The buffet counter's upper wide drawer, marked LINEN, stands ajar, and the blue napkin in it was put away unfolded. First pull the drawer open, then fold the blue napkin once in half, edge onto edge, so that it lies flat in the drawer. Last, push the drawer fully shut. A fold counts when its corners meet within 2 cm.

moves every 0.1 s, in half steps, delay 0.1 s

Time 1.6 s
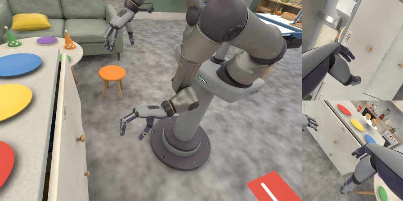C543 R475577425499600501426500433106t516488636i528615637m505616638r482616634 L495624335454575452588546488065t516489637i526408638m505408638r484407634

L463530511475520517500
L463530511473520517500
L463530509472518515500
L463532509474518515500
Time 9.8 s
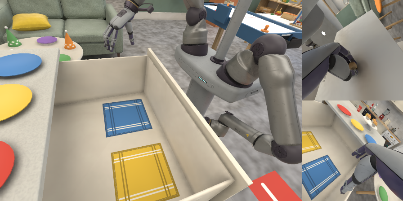C543 R475577425500600500426500433106t516488636i528615637m505616638r482616634 L552648380406500465533534412014t516466636i524433638m505436638r487438634

L516502509t503475491i499513495m500507497
Lt503474491
hold
hold
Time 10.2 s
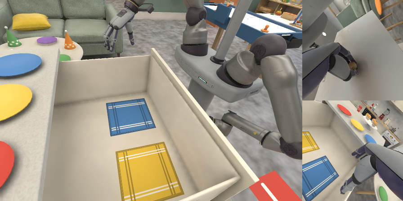C543 R475577425500600500426500433106t516488636i528615637m505616638r482616634 L555648381406500466532535412014t516465636i524434637m506436637r487438634

L500500500500500500500t503474490
hold
hold
hold
L500500500
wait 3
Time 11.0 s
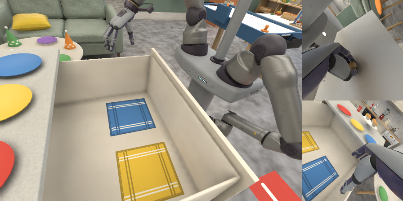C543 R475577425499600501426500433106t516488636i528615637m506616638r482616634 L555648381406500466532535412013t517464636i524433637m506436638r487438634

L500500500
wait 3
Rt500502501i500498501m500498500r500498500 Lt502481493i499511496m500506497
Rt500507501i499492501m500492500r501492500 Lt501493498i500504499m500502499
Rt500511501i499489501m500488500r501488500 Lt500501500i500499500m500499500
Rt500513500i499489500m500488500r501488500 Lt500501500i500499500m500499500r500498500
Rt500511500i499490499m500488500r501489500 Lt500501500i500498500m500498500r500497500
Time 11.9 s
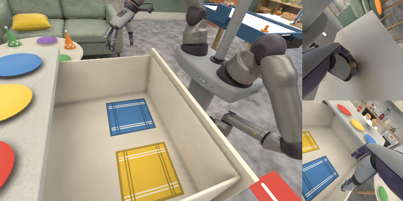C543 R475577425499600501426500433096t517495637i528607639m505608638r483608634 L555648381406500466532535412015t517465636i524432638m506435638r487438634

Rt500511500i499490500m500488500r501489500 Lt500501500i500498500m500498500r500497500
Rt500513500i499489500m500488500r501489500 Lt500504500i500495500m500494500r499494500
Rt500511500i499489500m500489500r501489500 Lt500512500i501490500m500488500r499489500
Rt500506500i500497500m500499500r500495500 Lt500517500i501485500m500488499r499485500
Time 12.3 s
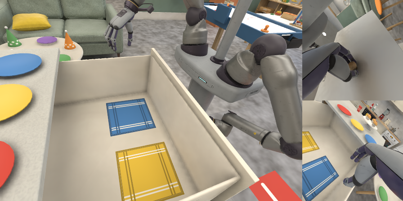C543 R475577425499600500426500433062t517513637i526591638m505591638r485592634 L555648381406500466532535412024t517469636i524427638m505430638r487432634

Rt500499500i500499500m500499500r500499500 Lt500512501i501490500m500487500
Rt500498500i500499500m500499500r500498500 Lm500491500r499489500
Rt500509499i499492499m500495499
Rt500501500i500498500m500498500
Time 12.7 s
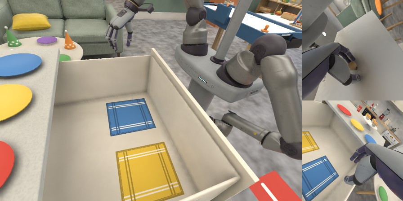C543 R475577425499600501426500433058t517514637i526588638m505588638r485588634 L555648381406500466532535412051t517483637i526415638m505416638r485418634

Rt500505500i500497500m500497500 Lt500499500
Rt500498500i500502500m500500501
Ri500501500
Rm500501500
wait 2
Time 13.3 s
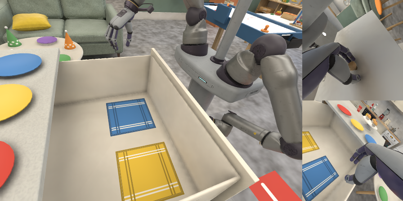C543 R475577425499600501426500433051t517518637i526586638m505586638r485586634 L555648381406500466532535412051t517483637i526415638m505414638r485414634

L503500504
L505502505500502500500
L512502508
L524500508500502498500
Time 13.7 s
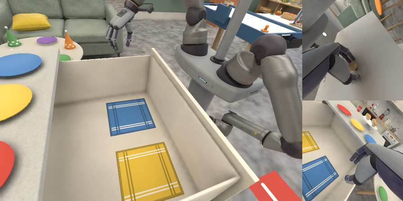C543 R475577425499600500426500433052t517518637i526586638m506586638r485586634 L556648382406500467531535411051t517483637i526415638m506414638r485414634

L538498499499502496500
L550496484499504496500
L556492463500506492500
L558490442500508490500
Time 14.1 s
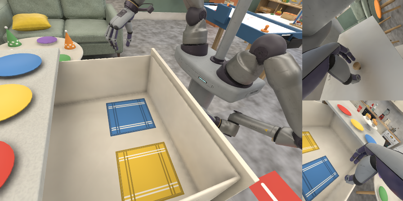C543 R475577425500600500426500433052t517518637i526586638m505586638r485586634 L565648380405503469530533411051t517483637i526415638m506414638r485414634

L557482424500508488500
L553476416499510486500
L550466413499510484500
L547456414499510482500
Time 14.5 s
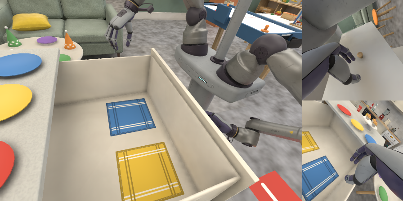C543 R475577425500600501426500433052t517518637i526586638m505586638r485586634 L577644364404514476527530409051t517483637i526415638m505414638r485414634

L541446415501510482500
L534440420502512481500
L526430424502512479500
L521422429502510477500
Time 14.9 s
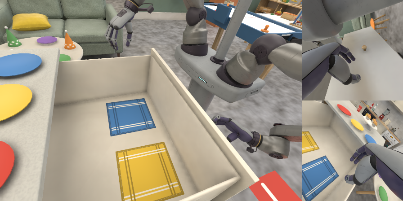C543 R475577425499600501426500433052t517518637i526586638m505586638r485586634 L586630344406531486523526406051t517483637i526415638m506414638r485414634

L510414437503510475500
L500408445505510473500
L487404454507508472500
Rt500498500i500502500m500502500r500502500 L477404466508506470500
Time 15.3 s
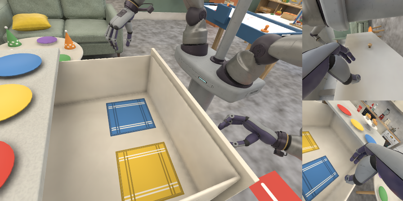C543 R475577425499600501426500433052t517518637i526586638m506586638r485586634 L588613333413548494521525405051t517483637i526415638m506414638r485414634

Rt500492500i501507500m500508500r499508500 L463404477508504468500
Rt500500501i500499500m500499500r500500499 L451410487510500468500
R504510499502500498500t500502500i500497500m500497500r500497500 L438424496512494469500
R507522497505498495500 L425438502515490473500
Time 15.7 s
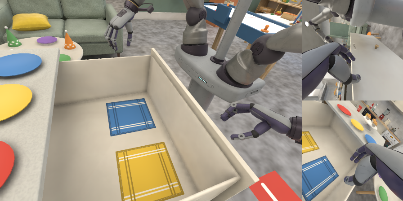C543 R475577425500600501426500433057t517514637i526588638m506588638r485589634 L579594329428569499526526407051t517483637i526415638m506414638r485414634

R511542496511496492500 L412454507518486476500
R517562495516496489500 L406472510520482478500
R525580493522496486500 L403492513523480479500
R529590494526496485500 L401506515525480483500
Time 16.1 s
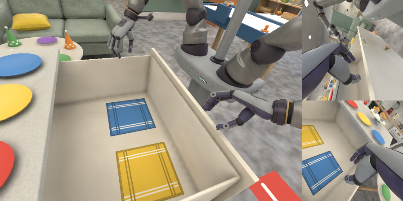C543 R478588425507599510428512432052t517517637i526585638m506586638r485586634 L561586330443582503541532415051t517483637i526415638m506414638r485414634

R530592498526496487500 L403520517526480485500
R531594500526498489500 L404532518523478483500
R531594502527500493500 L406544520521478484500
R531596504526502495500 L409552524521478484500
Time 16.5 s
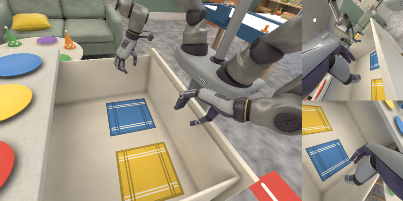C543 R486611425517593533432535436052t517517637i526585638m505586638r485586634 L537592335455588512560540431051t517483637i526415638m505414638r485414634

R528590507522506500500 L416558528521478482500
R524588508519508504500 L419564532519478480500
R516580509512512508500 L423570535515478481500
R508572509504516511500 L428574540513480481500
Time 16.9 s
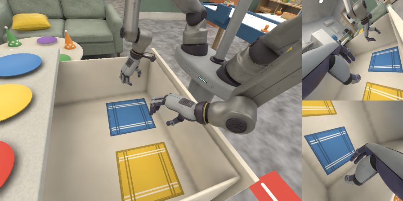C543 R491630428518588544427542446052t517517637i526585638m506586638r485586634 L520605342466592519576539448051t517483637i526415638m506414638r485414634

R500564510499518515500 L433578543512478479500
R492552510495518515500 L441578544510478478500
R484548511489520514500 L444582549506476478500
R480546512485522515500 L449586553504474479500
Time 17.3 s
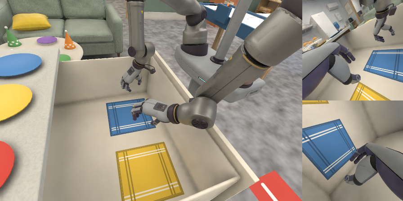C543 R490643430515591538416532456052t517517637i526585638m506586638r485586634 L507621352477595522589530465051t517483637i526415638m505414638r485414634

R478544510481522516500 L456588555502474479500
R477546508477520517500 L462586556498472478500
R477548506474518515500 L470584555496470478500
R480550504472516515500 L474584556492470481500
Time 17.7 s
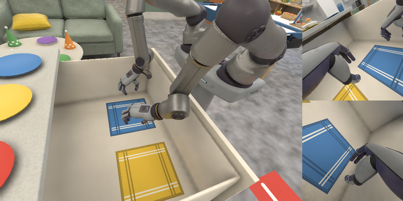C543 R485652431510597523408518464052t517517637i526585638m505586638r485586634 L499637362487597520597517482051t517483637i526415638m506414638r485414634

R486548501474512513500 L482582554491470483500
R493542497476508511500 L489574551489468484500
R497532496481506508500 L495568550487468484500
R498520498489504504500 L501562547485468487500
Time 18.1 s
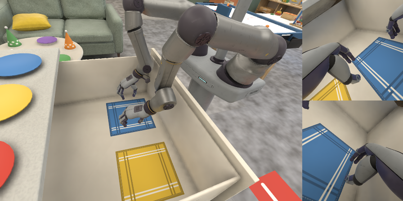C543 R482663430502600503405503470052t517517637i526585638m505586638r485586634 L495654374495599511600504508051t517483637i526415638m506414638r485414634

R498508498494500503500 L506552540484470489500
L508542533486476490500
L508530523491484494500
L507520515493488497500
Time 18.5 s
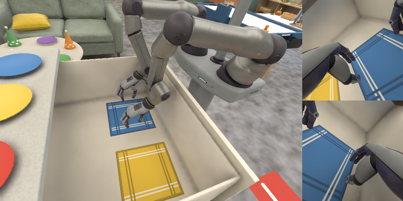C543 R482664429501600500405501470052t517517637i526585638m506586638r485586634 L496662380500600502597499525051t517483637i526415638m505414638r485414634

L503510507
hold
hold
R500506500 L502506500
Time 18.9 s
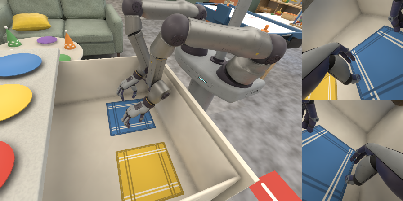C543 R482664429501600500405501470052t517517637i526585638m505586638r485586634 L497664382501600500596499529051t517483637i526415638m506414638r485414634

R500514498 L504512497
R500522498 L505520493
R500528498 L505526493
R500530498 L503528495
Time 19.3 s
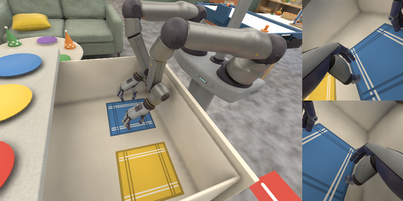C543 R482668429501600500404501470052t517517637i526585638m506586638r485586634 L498668381501600500596499528051t517483637i526415638m506414638r485414634

R498526498 L501526496
R500520500 L502520498
R500510500 L502510500
R500504500 L500504500
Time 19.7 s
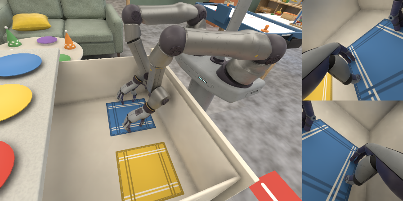C543 R482672429501600500405501470052t517517637i526585638m506586638r485586634 L498672380501600500596499528051t517483637i526415638m505414638r485414634

R500502500
hold
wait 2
R500502500 L500502500
R500504500 L500504500
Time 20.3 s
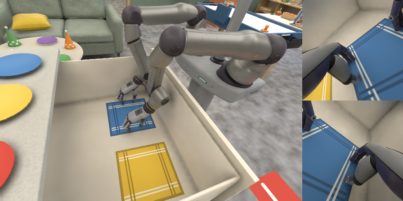C543 R482673429501600500405501470052t517517637i526585638m506586638r485586634 L498673380501600500596499528051t517483637i526415638m505414638r485414634

R500504500 L500506500
L500506500
R502504500 L502506500
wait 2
Lt499500500
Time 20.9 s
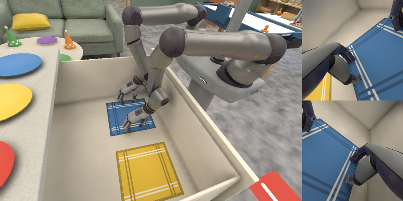C543 R481673429500600500404500470052t517517637i526585638m505585638r485586634 L498673380501600500596499528051t517483637i526415638m505414637r485414634

R500504502
hold
Lm500499501
R502504500m500501501
hold
R502504500500502500500m500502501
R502506502 L502504502
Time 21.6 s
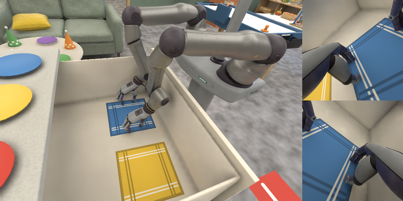C543 R481673429500600500404500470052t517517637i526585638m505585638r485586634 L498673380500600500596500528052t517483637i526415638m505415638r485414634

R502506502500500500500
L502506500
R502504500
hold
R500504500
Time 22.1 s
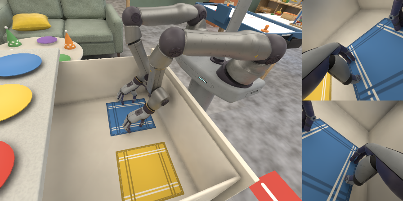C543 R482673429499600500404499471052t516517637i526585638m506585638r485586634 L498673380500600500596500528052t516483637i526415638m506415638r485414634

Lt500499500m500498501
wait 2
Rt500505500i500495500m500496500r500495500 Lt500495500i500505500m500504500r500505500
Rm500495500 L502504500m500505500
Ri499495500r500495500 Lt500495500i500505500r500505500
Rt500504500i499495500m500495500r501494500 Lt500495500i500504500m500505500r500506500
Rt500504500i499495500m500495500r501494500 L500506500t500495500i500504500m500505500r500506500
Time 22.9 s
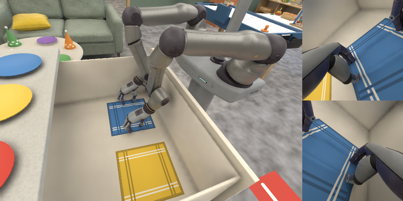C543 R482673429499600500404499471044t516520637i525580638m506581638r486581634 L498673380501600500596500528044t516480637i525420638m505419638r485418634

Rt500504500i499494500r501494500 Lt500495500i500504500r500506500
R500506500t500505500i499494500m500496500r501494500 L500504500t500494499i500504500m500504500r501506500
Rt500505500i499494500m500496500r501494500 Lt500493499i500504500m500504500r501506500
R500504502t500505500i499494500m500496500r501494500 Lt500494499i500504500m500504500r501506500
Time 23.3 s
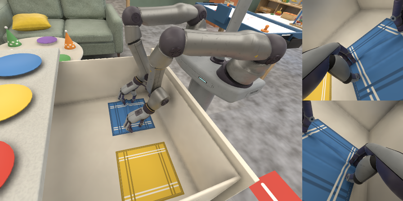C543 R482673429500600500404500471036t516522637i524573638m506576637r486573634 L498673380501600500596499528036t516477637i525425638m506424637r486426634

Rt500506500i499494500m500496501r501494500 Lt500496500i500504500m500504500r501506500
Rt500506500i499494500m500496501r501494500 L502506502t500497500i500504500m500504500r501506500
Rt500506500i499494500m500495500r501494500 Lt500497500i500504500m500504500r501506500
Rt500506500i499494500m500495500r501494500 L504504499500500498500t500496500i500504500m500504500r501506500
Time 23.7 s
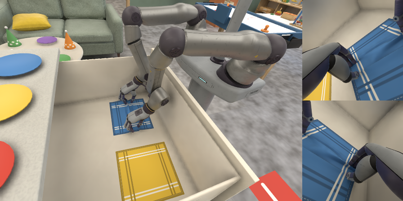C543 R481673429500600500404500471024t517528637i524566638m505570638r487565634 L497673380500600500596500528025t516472636i524430638m506430637r487434634

Rt500507500i499494500m500495500r501494500 Lt500496500i500504500r501506500
Rt500507499i499494499m500495500r501494500 Lt500495500i500504500m500504500r501506500
Rt500508499i499494499m500495500r501494500 Lt500495500i500504500m500504501r501506500
R500504500t500508499i500494499m500495500r500495499 L500506502t500495500i500504500r500506500
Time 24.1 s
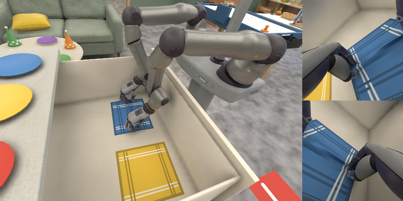C543 R482673429500600500404500471012t517533637i523558638m506564638r488558634 L498673380501600500596499528017t517469637i524435638m506434637r488442634

Rt500506500m500495500 Lt500494500i500504500m500504500
Rt500505500m500495500 Lt500493500i500504500m500504500
Rt500505500m500496500 L500504500t500493499i500504500m500504500
R500504500t500507499m500495500 Lt501491499i500504500m500504500
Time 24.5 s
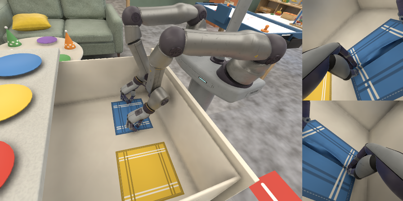C543 R482673429500600500404500471000t517539637i523554638m505557638r488553633 L498673380501600500596499529009t516466638i523440638m506440637r488448634

Rt500507499 L500504500t500492499i500504500m500504500
Rt500508499 Li500504500m500504501
Rt500506499 L500504500t500494500i500504499m500504500
Rt501510497i499494498m500498499 Lt500494500
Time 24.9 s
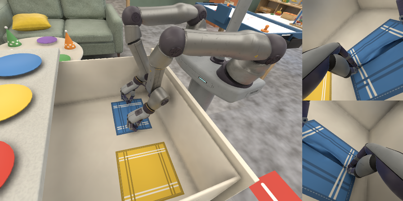C543 R482673429500600500404500471000t517541638i523555638m506553638r488553633 L498673380501600500596499529000t516459637i523444638m505445638r488448634

Rt501511497i499493498m500497499 Lt500492499
R500504500 Lt501493498m500502499
Lt501489496i499507498m500504498
hold
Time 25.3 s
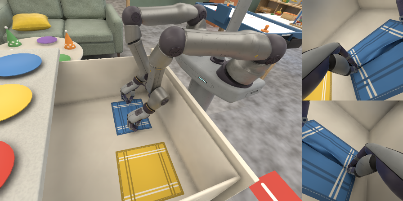C543 R482673429500600500404500471000t517541638i523555638m506553638r488553633 L498673380501600500596499529000t516458638i523444638m506446638r488448634

R500504500 L502504500
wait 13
R500502500 L502502500
R500498500 L500496500
R500490498 L500488502
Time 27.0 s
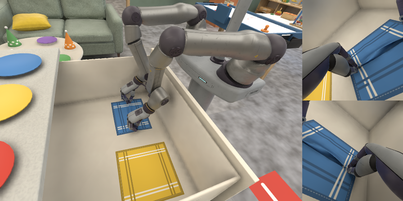C543 R482673429500600500404500471000t517541638i523555638m506553638r488553633 L498673380501600500596499529000t516459638i523445638m506447638r488448634

R502474498500500498500 L501474504502500498500
R502460498501500496500 L499460504503500493500
R502450498501500496500 L498450502502500491500
R504444499503500493500 L500444502502500489500
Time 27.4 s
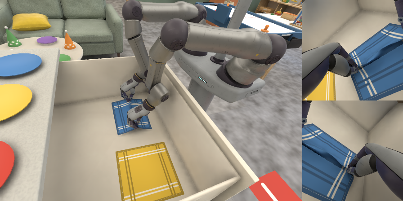C543 R482666429502600501404502471000t517541638i523555638m506553638r488553633 L498666381504600501596496529000t516459638i523445638m505447638r488448634

R506444501502500491500 L504444501503500485500
R508444500502500491500 L509444502505500483500
R513446504504500489500 L513446504507500482500
R515446505504500489500 L515448503506500480500
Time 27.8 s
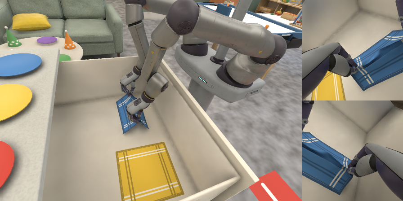C543 R484654429507600502405508471000t517542638i523555638m506553638r488553633 L500654381515599504595485529000t516459638i523445638m505447638r488448634

R517452505502500489500 L515452505506500480500
R517462505502500491500 L515460505505500485500
R511474504503500493500 L513474504504500489500
R507482503 L509484502504502491500
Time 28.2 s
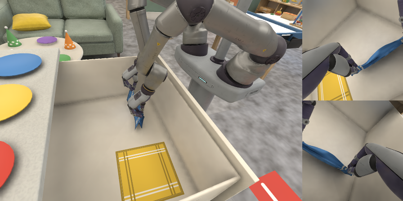C543 R488644430514599504405515471000t517542638i523555638m505553638r488553633 L503645383526596507592473528000t516459638i523445638m505447638r488448634

R504492501
R502498502500500498500 L502498500
hold
L500500498
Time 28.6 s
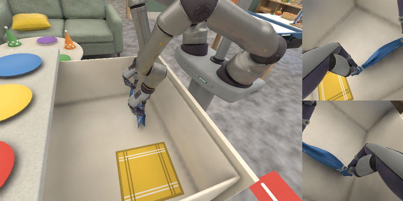C543 R489643430516599504406516471000t517542638i523555638m506553638r488553633 L504643383529595508592470527000t516459638i523445638m505447638r488448634

hold
hold
hold
hold
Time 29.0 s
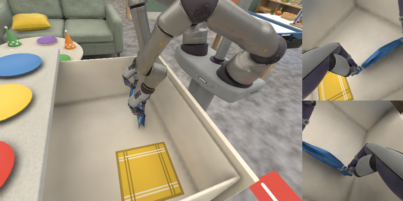C543 R489643430516599504406516471000t517542638i523555638m506553638r488553633 L504643383529595508592470527000t516459638i523445638m506447638r488448634

hold
hold
R493502497502498500500 L496502499
R487506494 L487506496500498498500
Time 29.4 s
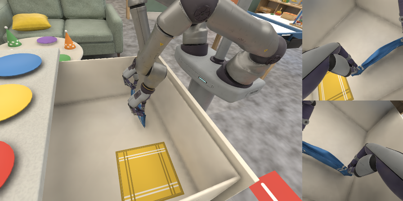C543 R488643430516599505406517471000t517542638i523555638m505553638r488553633 L504643383529595508592470527000t516459638i523445638m505447638r488448634

R476514492502500498500 L476514492501498494500
R466520490501500496500 L468520490503500493500
R459524488501500494500 L457524486505500493500
R455526486501500496500 L452526485502500491500
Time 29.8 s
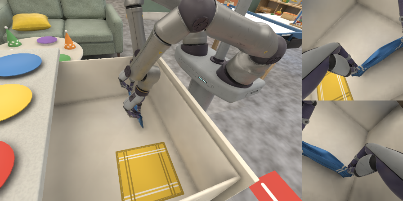C543 R482646428518598506406519471000t517542638i523555638m505553638r488553633 L498646381533594509590466527000t516459638i523445638m505447638r488448634

R452530485501500496500 L452530485502500491500
R452532485501500496500 L452534485503500493500
R455534486501500496500 L454536484503500495500
R455538486 L457538486503500495500
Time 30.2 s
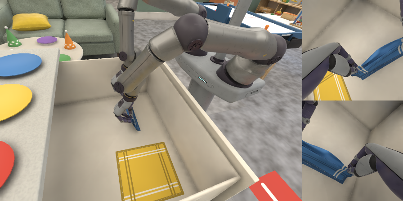C543 R473653425522597507407523471000t517542638i523555638m505553638r488553633 L488653378539591511587459527000t516459638i523445638m505447638r488448634

R457540486500500498500 L457540486503500495500
R459538488501500496500 L459540486503500495500
R457538488 L459540486501500496500
R457538486500498498500 L459540486501500496500
